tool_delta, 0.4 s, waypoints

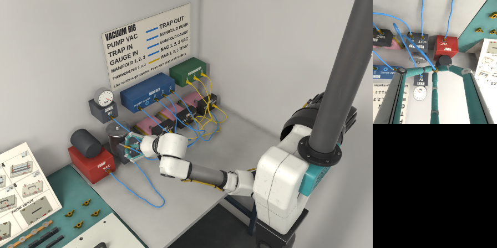R -227 883 915, -64 54 54, -76 -39 -51, 12, tips 0 -13 199, 11 8 199, -10 5 199. Base. Camera 1101, 0 64 77, 100 0 0

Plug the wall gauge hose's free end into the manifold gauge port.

R394375510516488515488t500506498i493491497m502499500
